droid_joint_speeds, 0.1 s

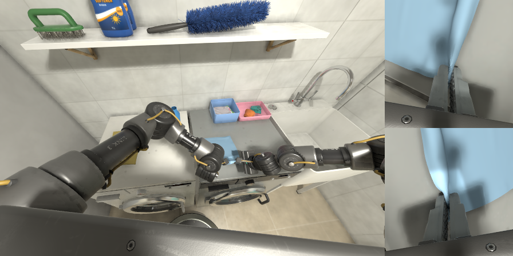R joints 73 47 -122 115 -16 -38 27, 472 -220 333, 44 30 -85, 85 18 50, 5. L joints 74 -12 -120 96 -70 -50 120, 438 -54 332, 52 -11 -85, -85 -18 -50, 5. Torso joints 864. Base. Head 5 50. Camera 127 7 1006, 64 6 -77, 9 -100 0

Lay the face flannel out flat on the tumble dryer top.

[-0.08, 0.11, 0.00, 0.06, 0.20, 0.01, -0.18, 0.94, -0.07, -0.10, -0.05, 0.04, -0.23, -0.17, 0.28, 0.82, -0.001, 0.000, 0.000, 0.00, 0.00, 0.00]
